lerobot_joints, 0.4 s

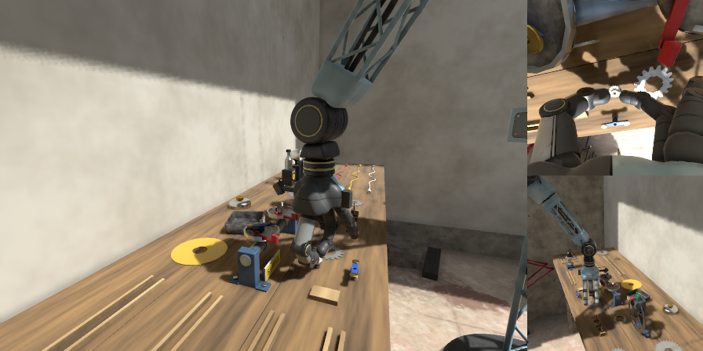R joints -18 57 -34 108 56 35 89, 677 -97 23, -1 0 -100, -80 -60 0, 13, tips 0 -20 158, 30 121 161, 0 17 160, -30 125 157. Torso joints 581. Camera 897 352 303, -23 -95 -21, -97 24 -3
{"j1.pos": -17.6, "j2.pos": 56.6, "j3.pos": -34.3, "j4.pos": 107.7, "j5.pos": 55.8, "j6.pos": 34.7, "j7.pos": 89.5, "grip.pos": 9, "thumb_x.pos": 0.0, "thumb_y.pos": -19.7, "thumb_z.pos": 158.2, "index_x.pos": 30.3, "index_y.pos": 120.8, "index_z.pos": 160.5, "middle_x.pos": 0.0, "middle_y.pos": 16.9, "middle_z.pos": 159.8, "ring_x.pos": -30.3, "ring_y.pos": 124.9, "ring_z.pos": 156.7, "t1.pos": 580.9}

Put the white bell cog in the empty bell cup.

{"j1.pos": -17.6, "j2.pos": 56.6, "j3.pos": -34.3, "j4.pos": 107.7, "j5.pos": 55.8, "j6.pos": 34.6, "j7.pos": 89.5, "grip.pos": 1, "thumb_x.pos": 0.0, "thumb_y.pos": -13.6, "thumb_z.pos": 157.9, "index_x.pos": 30.3, "index_y.pos": 125.1, "index_z.pos": 156.7, "middle_x.pos": 0.0, "middle_y.pos": 9.9, "middle_z.pos": 159.9, "ring_x.pos": -30.3, "ring_y.pos": 125.0, "ring_z.pos": 156.6, "t1.pos": 580.9}
